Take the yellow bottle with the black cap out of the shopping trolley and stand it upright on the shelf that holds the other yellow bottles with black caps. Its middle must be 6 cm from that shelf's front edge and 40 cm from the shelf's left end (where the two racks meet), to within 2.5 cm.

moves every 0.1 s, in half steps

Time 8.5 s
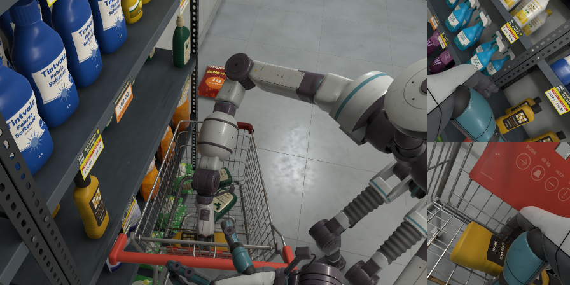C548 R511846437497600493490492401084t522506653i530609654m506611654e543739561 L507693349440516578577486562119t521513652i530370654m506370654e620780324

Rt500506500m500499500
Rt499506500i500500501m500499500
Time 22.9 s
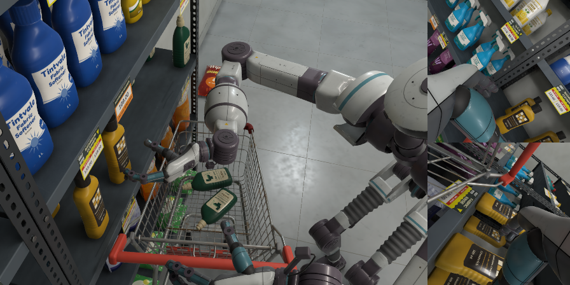C548 R464724435404497529471495404114t522492653i530626655m506627655e536724557 L507693349440516578577486562119t521513652i530370654m506370654e620780324

R595492466i500498500e479510468
R591492467m500498500e476512465
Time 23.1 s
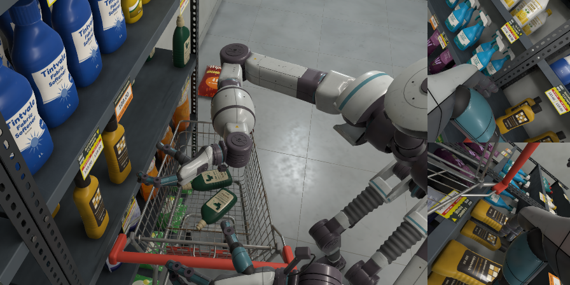C548 R473723432404497529471495404112t522492653i530624655m506626655e535724554 L507693349440516578577486562119t521513652i530370654m506370654e620780324

R575490472i500499500m500498500e477510467
R554492479e481510468
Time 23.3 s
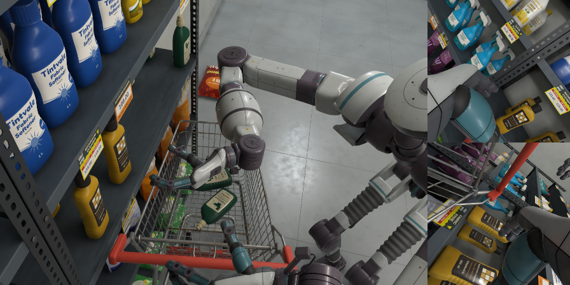C548 R482722429404497529471495404111t522492653i530623655m506625654e533725551 L507693349440516578577486562119t521513652i530370654m506370654e620780324

R528496488e489504480
R509498495
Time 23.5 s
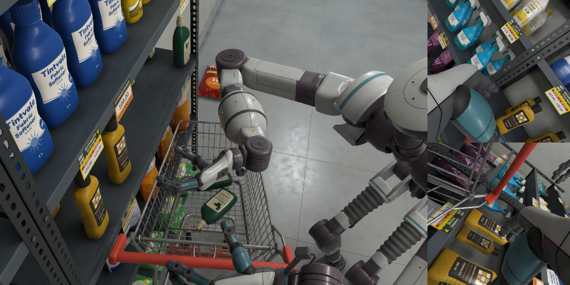C548 R485722428404497529471495404111t522492653i530623655m506624654e531726549 L507693349440516578577486562119t521513652i530370654m506370654e620780324

hold
R500500500
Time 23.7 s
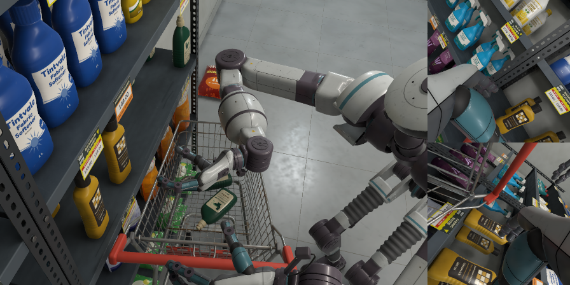C548 R485721427405497530471495405111t522492653i530623655m506624654e531726548 L507693349440516578577486562119t521513652i530370654m506370654e620780324

hold
hold
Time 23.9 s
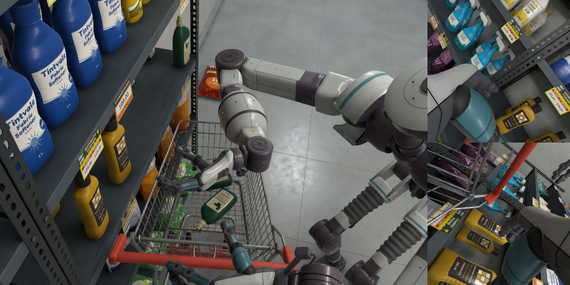C548 R485722427405497530471495405111t522492653i530623655m506624654e531726548 L507693349440516578577486562119t521513652i530370654m506370654e620780324

hold
hold
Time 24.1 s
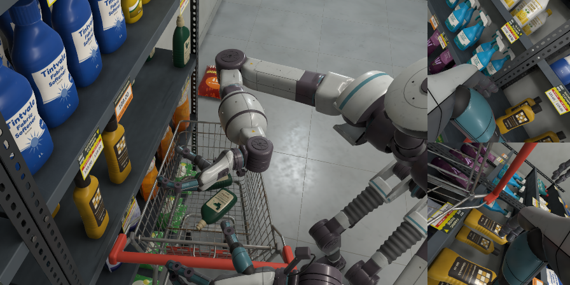C548 R485721427405497530471495405111t522492653i530623655m506624654e531726548 L507693349440516578577486562119t521513652i530370654m506370654e620780324

hold
hold
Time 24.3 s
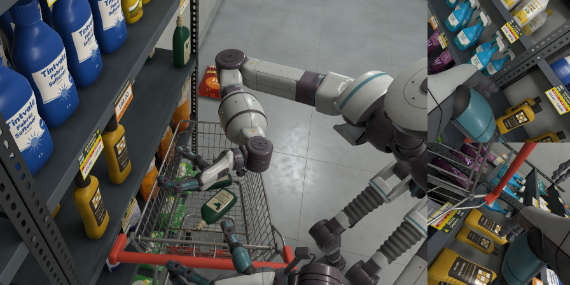C548 R485722427405497530471495405111t522492653i530623655m506624654e531726548 L507693349440516578577486562119t521513652i530370654m506370654e620780324

done
